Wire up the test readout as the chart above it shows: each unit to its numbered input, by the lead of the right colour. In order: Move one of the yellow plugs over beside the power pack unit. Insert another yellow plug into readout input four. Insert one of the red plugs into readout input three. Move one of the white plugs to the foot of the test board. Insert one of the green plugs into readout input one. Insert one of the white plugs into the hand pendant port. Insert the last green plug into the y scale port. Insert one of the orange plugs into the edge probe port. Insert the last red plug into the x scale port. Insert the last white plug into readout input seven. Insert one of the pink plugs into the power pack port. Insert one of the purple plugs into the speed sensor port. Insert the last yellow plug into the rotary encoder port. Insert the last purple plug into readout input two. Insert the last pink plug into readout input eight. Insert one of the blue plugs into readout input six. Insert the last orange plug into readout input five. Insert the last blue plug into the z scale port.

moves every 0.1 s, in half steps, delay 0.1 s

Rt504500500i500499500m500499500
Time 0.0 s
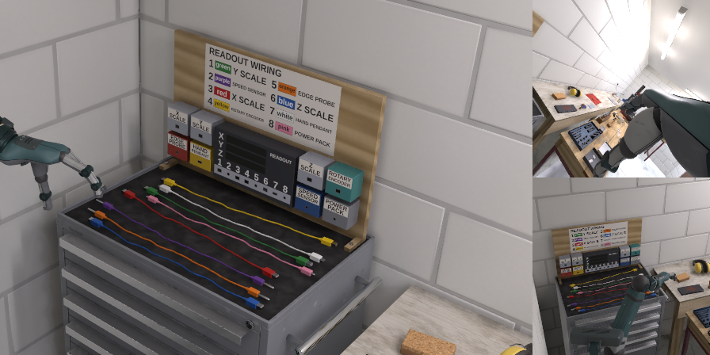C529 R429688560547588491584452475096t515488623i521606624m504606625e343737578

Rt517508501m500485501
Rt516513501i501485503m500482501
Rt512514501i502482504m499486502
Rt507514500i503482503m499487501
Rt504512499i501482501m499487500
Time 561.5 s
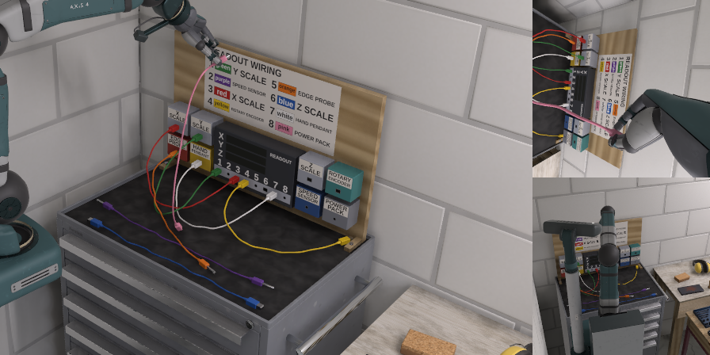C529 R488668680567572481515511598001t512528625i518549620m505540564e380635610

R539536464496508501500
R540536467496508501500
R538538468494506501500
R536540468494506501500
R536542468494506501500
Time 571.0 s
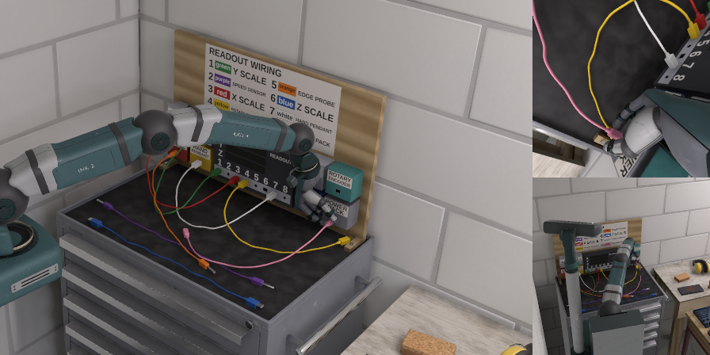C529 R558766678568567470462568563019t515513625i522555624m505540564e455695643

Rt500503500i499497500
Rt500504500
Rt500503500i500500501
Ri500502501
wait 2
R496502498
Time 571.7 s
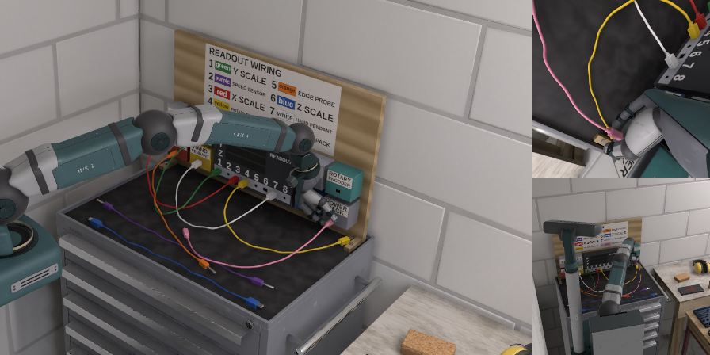C529 R558766678568567470462568563017t515515624i521554625m505540564e455695643

R494502497500500498500
R497502496503500492500
R495504493505500489500
R495502493508500483500
R497502496508500481500
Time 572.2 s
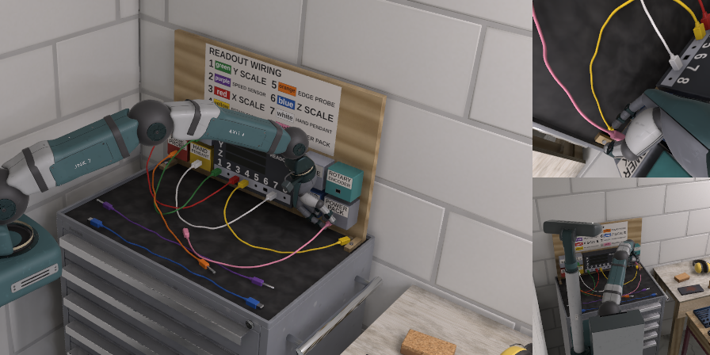C529 R557767677574562472468568565017t515515624i521554625m505540564e452686642

R497502496508502481500
R497502496508502481500
R497500494508500481500
R497502492508500481500
R497502494506500485500
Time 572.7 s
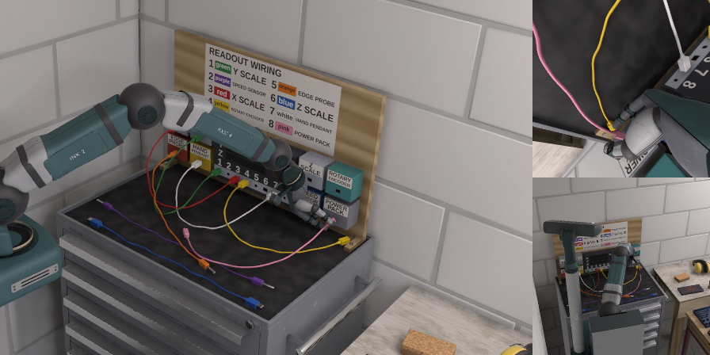C529 R556767675584548476482567572017t515515624i521554625m505540564e449678639

R497502496505500489500
R498502498
hold
R500500500500500500500
R500500500
Rt501512500i500494497
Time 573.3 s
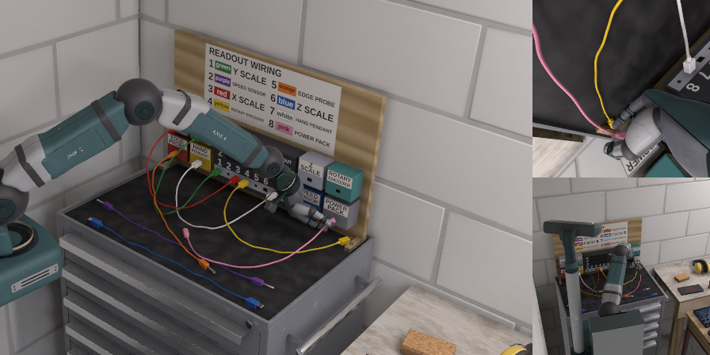C529 R556767675586546476485567573016t515516624i521554625m505540564e448676639

Rt501511501
Rt501511500i500494497
Rt501511500i499494497
hold
Ri500497498
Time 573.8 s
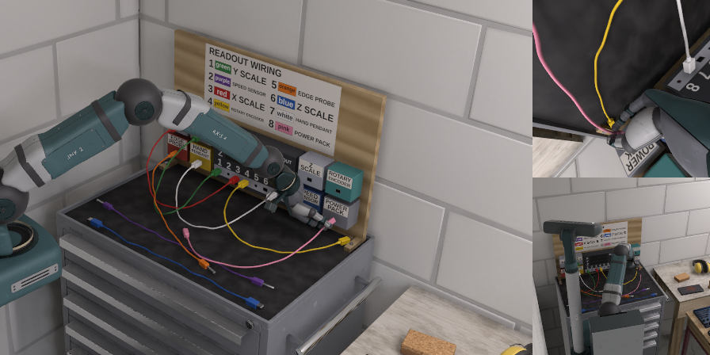C529 R556767675586546476485567573000t516530625i520547621m505540564e448676639

Rt500507499
Rt500510498
Rt501512496i500496497
Rt501513495
Rt500513495i499493496
